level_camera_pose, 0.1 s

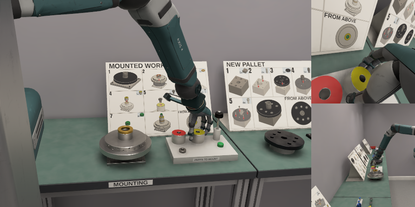R 163 432 863, -5 100 5, 71 0 70, 57, tips 15 11 124, 24 82 125, 6 83 125. Camera 483, 1 35 94, 100 -3 0
R541608466495600505571500570057t500500500i500500500m500500500

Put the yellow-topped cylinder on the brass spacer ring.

R541608466495600505571500570047t500506500i500495500m500495500
